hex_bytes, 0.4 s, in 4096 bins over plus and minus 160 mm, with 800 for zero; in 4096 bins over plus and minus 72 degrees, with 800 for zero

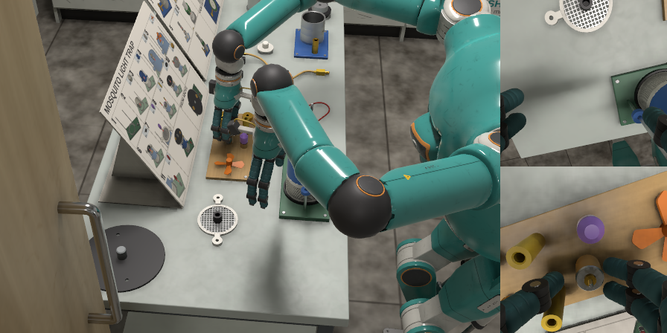R -44 1101 1267, -2 100 -5, -34 -5 -94, 33, tips 0 -26 146, 12 24 146, -12 24 146. L 45 971 970, 1 100 0, 37 0 93, 101, tips 0 60 145, 12 -59 147, -12 -58 147. Base. Camera 1140, 1 69 72, 100 -1 0

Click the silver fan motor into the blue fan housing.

800800800800800800BCC8008008008008008008008008008FA3D289D7F680069E31F800800800800800800800800800800800800
